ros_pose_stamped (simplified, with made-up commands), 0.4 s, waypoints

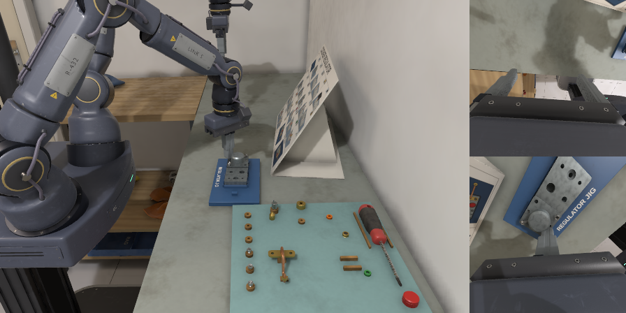R 445 91 905, 0 3 -100, -79 -62 -2, 0. L 422 416 1102, 0 0 -100, 0 -100 0, 110. Base. Camera 497 -761 1350, -4 88 -47, 100 2 -4
right_pose: {position: {x: 0.4452, y: 0.0906, z: 0.9051}, orientation: {x: -0.899, y: 0.437, z: 0.008, w: 0.013}}
right_gripper: {position: 0.0000}
left_pose: {position: {x: 0.4222, y: 0.4160, z: 1.1016}, orientation: {x: 1.000, y: 0.000, z: 0.000, w: 0.001}}
left_gripper: {position: 0.1100}
base: {forward: 0.0000, left: 0.0000, turn_left: 0.000}

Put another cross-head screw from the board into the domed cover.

right_pose: {position: {x: 0.4488, y: 0.0843, z: 0.9083}, orientation: {x: -0.897, y: 0.442, z: 0.000, w: 0.000}}
left_pose: {position: {x: 0.4241, y: 0.4157, z: 1.1012}, orientation: {x: 1.000, y: 0.000, z: -0.001, w: 0.001}}
base: {forward: 0.0000, left: -0.0001, turn_left: 0.000}
